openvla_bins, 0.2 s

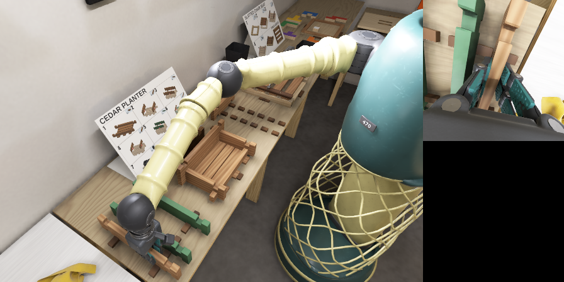R -179 330 800, -1 70 71, -53 60 -60, 18. Camera 854, 0 -71 -71

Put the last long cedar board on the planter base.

128 123 124 128 128 128 0
